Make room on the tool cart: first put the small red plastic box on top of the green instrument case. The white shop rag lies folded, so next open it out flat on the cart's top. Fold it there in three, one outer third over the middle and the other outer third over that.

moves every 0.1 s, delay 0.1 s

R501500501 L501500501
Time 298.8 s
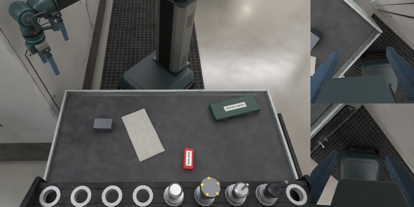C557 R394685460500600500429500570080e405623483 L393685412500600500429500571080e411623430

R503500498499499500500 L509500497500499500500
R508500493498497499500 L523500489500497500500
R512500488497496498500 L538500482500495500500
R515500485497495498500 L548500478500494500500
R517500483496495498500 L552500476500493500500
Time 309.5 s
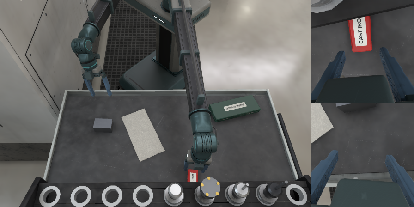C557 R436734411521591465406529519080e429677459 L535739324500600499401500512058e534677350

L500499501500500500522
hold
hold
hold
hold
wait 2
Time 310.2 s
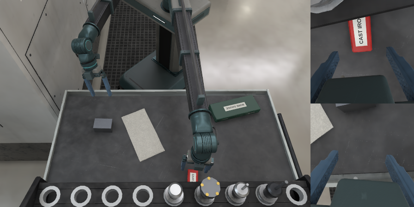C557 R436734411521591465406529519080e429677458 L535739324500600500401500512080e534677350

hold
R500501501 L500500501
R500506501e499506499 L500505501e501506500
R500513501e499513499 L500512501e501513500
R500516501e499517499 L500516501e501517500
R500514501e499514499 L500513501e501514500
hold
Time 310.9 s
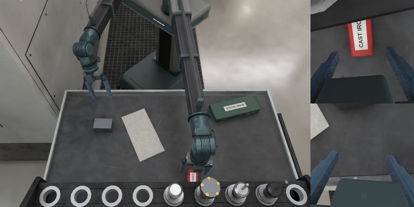C557 R436740411521591465406529519080e429683458 L535746324500600500401500512080e534683350

R500501502
hold
L500499501
hold
L500500501
R500504501e499505499 L500504502e501505500
R500511501e499511499 L500510502e501511500
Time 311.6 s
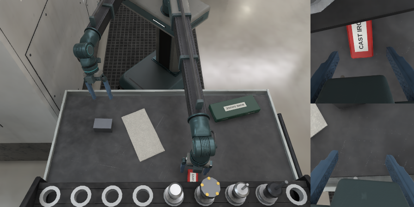C557 R436741411521591465406529519080e429684459 L535746324500600500401500512080e534684350

R500514501e499514499 L500513501e501514500
R500511501e499511499 L500510501e500511500
hold
L500499501
hold
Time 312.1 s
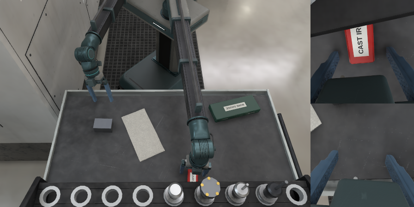C557 R436745411521591465406529519080e429688458 L535751324500600500401500512080e534688350

hold
L500499501500500500478
hold
L500499501499500500500
hold
hold
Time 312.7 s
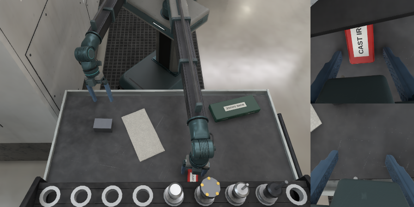C557 R436745411521591465406529519080e429688458 L535751324500600499401500512058e534688350

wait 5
L501499501
hold
hold
hold
R500497501 L500496501
R500490501e499491499 L500490501e500491499
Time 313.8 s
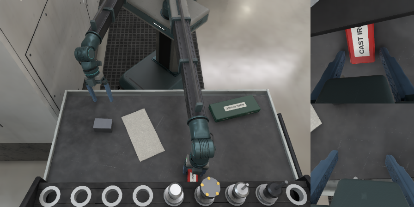C557 R436745411521591465406529519080e429688458 L535751324500600499401500512058e535688350

R500482501e499483500 L500482501e500483499
R500477502e499479500 L500476501e500479499
R500477502e499478499 L500476501e500478499
R500482501e500482498 L500481501e500482499
R500490501e500490498 L500489501e500490499
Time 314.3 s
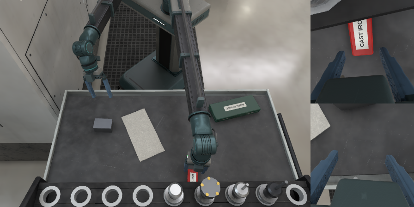C557 R436735411521591465406529519080e429677458 L535741324500600499401500512058e535677350

hold
hold
L500500501500500500522
R500500501
hold
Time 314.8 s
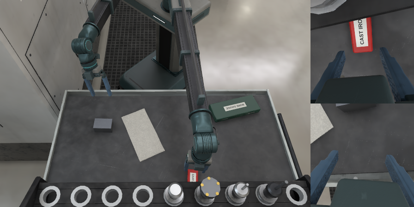C557 R436734411521591465406529519080e429677458 L535739324500600499401500512058e535677350

hold
hold
hold
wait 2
R500502501 L500501502
R500508501e499508499 L500507502e500508500
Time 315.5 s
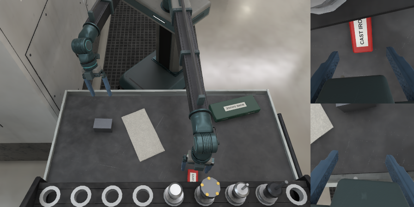C557 R436734411521591465406528519080e429677458 L535739324500600499401500512080e535677350

R500515501e499515499 L500514501e500515500
R500517501e499517499 L500516501e500517499
R500512501e499512499 L500511501e500512500
hold
hold
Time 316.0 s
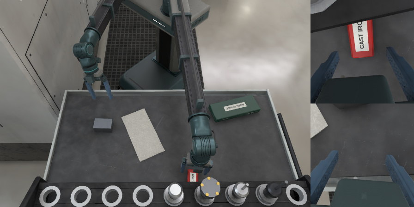C557 R436741411521591465406529519080e429683458 L535746324500600499401500512080e535683350

hold
hold
hold
R500503502e499504499 L500503501e500504500
R500510502e499510499 L500509501e500510500
R500514501e499514499 L500513501e500514500
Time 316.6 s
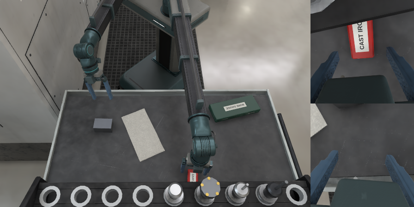C557 R436742412521591465406529519080e429685459 L535748324500600499401500512080e535685350

R500512501e499512498 L500511501e500512500
R500505501
hold
hold
hold
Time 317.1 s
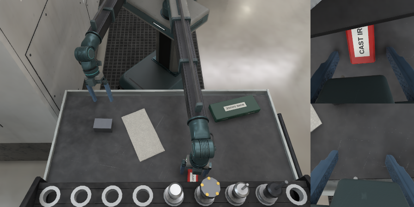C557 R436745411521591465406529519080e429688458 L535751324500600499401500512080e535688350

L500499501500500500478
L499499501
L499499500499501500460
L500499500499500500460
L500499501500500500472
L500499501500500500500
hold
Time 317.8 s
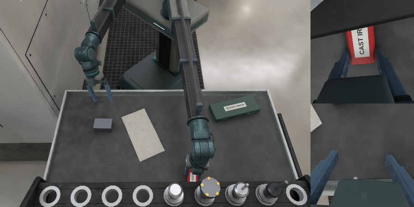C557 R436745411521591465406529519080e429688458 L535751324500600499401500512042e534688350

hold
R500498501 L500497501500500500496
R500491501e499491499 L500490501e500491500
R500482501e499483499 L500481501e500483500
R500477502e499479500 L500476502e500479501
R500477502e499478500 L500476502e500478501
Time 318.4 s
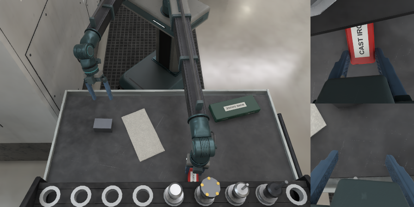C557 R436739411521591465406529519080e429682458 L535744324500600499401500512042e534682350

R500481501e499482499 L500480501e501482500
R500490501e499490498 L500489501e501490500
hold
hold
L509499512500505500500
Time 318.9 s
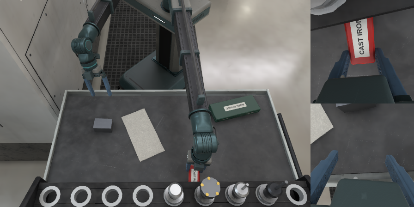C557 R436734411521591465406529519080e429677458 L535739324500600499401500512042e534677350

L518499524500510500500
L526498534499514500500
L529498539499516500500
L531499540500517500500
L531499540501517499500
